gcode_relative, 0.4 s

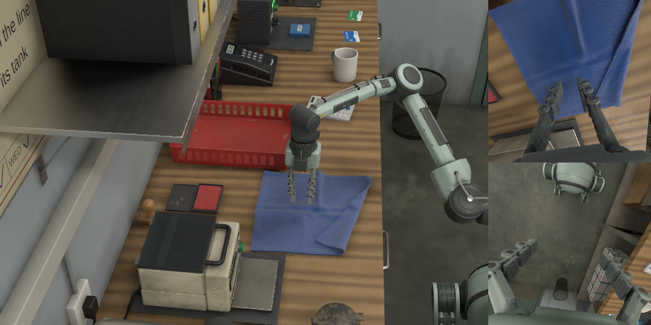R 481 29 242, 0 0 -100, 0 100 0, 116. L 79 625 80, 1 1 -100, -7 -100 -1, 30. Camera -1293 550 1256, 78 13 -61, 14 -99 -3

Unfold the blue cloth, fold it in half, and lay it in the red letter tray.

T2 G91 G1 X-66.0 Y-44.5 Z-9.8 A-0.2 B0.1 C13.8 S33.1
